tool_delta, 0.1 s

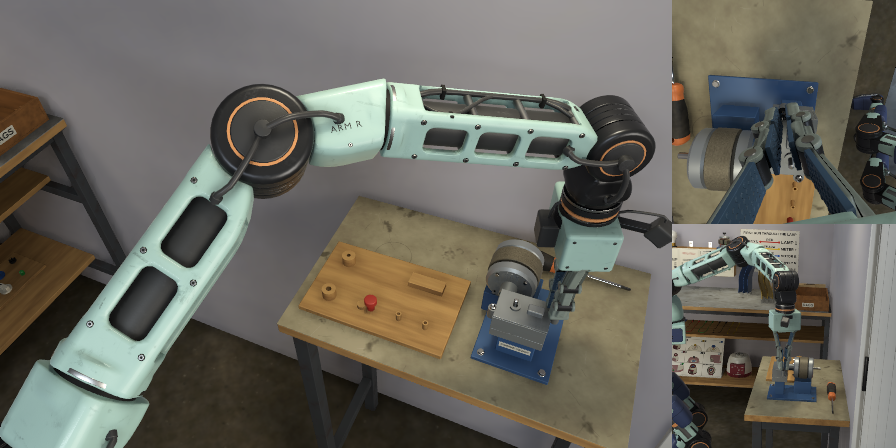R 257 655 471, 2 100 0, -12 0 -99, 7. Base. Camera 773, -5 71 70, 100 8 0

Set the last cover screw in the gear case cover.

R500500501500499543493 B500500500
